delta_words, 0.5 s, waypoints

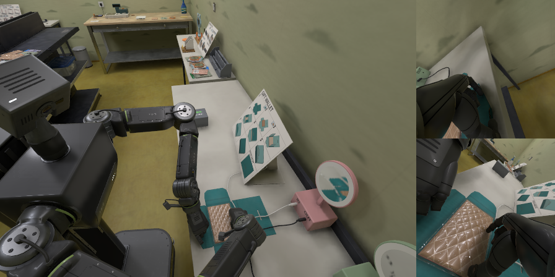R 90 738 329, -5 100 0, -7 0 100, 45, tips 12 1 104, 12 81 105, 5 37 63, -8 34 56, -18 33 50. L -50 756 307, -4 100 7, -50 -8 86, 32, tips 14 -9 91, 13 -70 92, 5 -36 63, -8 -34 55, -18 -33 50. Base. Camera 759, 0 67 74, 100 0 0

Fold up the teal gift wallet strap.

R left 1 down 8 away 1 tipaway 1 close 15t500508500i501499500m500499500r500500500l500500501 L right 6 down 4 away 4 tipnear 4 cw 10 tipright 2 close 1t496499500i500500501m500500500r500500500l500499500 B500500500
